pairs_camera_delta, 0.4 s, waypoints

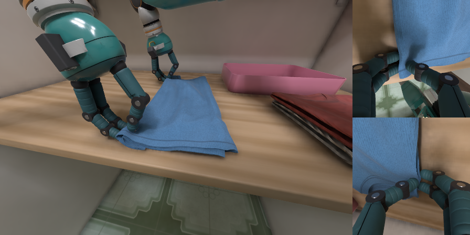R -25 -164 484, 29 71 64, -95 11 31, 1, tips 0 3 140, 12 22 147, -12 19 147. L -73 14 203, 33 83 44, 92 -18 -35, 8, tips 0 0 140, 12 -26 146, -12 -25 147. Base. Head -24 32. Camera 944, 0 -85 -53

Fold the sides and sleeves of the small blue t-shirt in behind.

R: position x=+0 y=+0 z=+0 grip=+4 thumb thumb_x=+0 thumb_y=+1 thumb_z=+0 index index_x=+0 index_y=+4 index_z=+0 middle middle_x=+0 middle_y=+7 middle_z=-1 | L: position x=+0 y=+0 z=+0 grip=+1 thumb thumb_x=+0 thumb_y=+0 thumb_z=+0 index index_x=+0 index_y=+1 index_z=+0 middle middle_x=+0 middle_y=-3 middle_z=+0 | base forward=+0 left=+0 turn_left=+0.0 | head pan=+0.1 tilt=+0.0
